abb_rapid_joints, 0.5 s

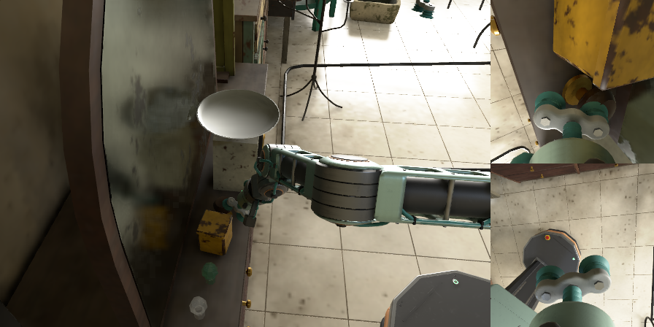R joints 152 -2 41 76 32 -74 133, 526 -7 470, -2 16 -99, 80 -59 -11, 40. L joints 103 54 45 88 39 17 -123, 618 488 43, 47 22 -86, 78 36 52, 0. Torso joints 564. Camera 76 902 858, 56 -46 -69, -63 -77 0
T_ROB_R: MoveAbsJ [152.2,-2.3,41.2,76.0,31.6,-74.1,133.4], vmax, fine, tool0;
T_ROB_R: g_MoveTo 40.0;
T_ROB_L: MoveAbsJ [103.4,53.8,44.9,87.8,39.4,17.4,-123.1], vmax, fine, tool0;
T_ROB_L: g_MoveTo 0.0;
Set_torso [564.4];

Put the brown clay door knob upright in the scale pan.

T_ROB_L: MoveAbsJ [114.5,55.7,45.0,91.4,49.6,12.2,-122.8], vmax, fine, tool0;
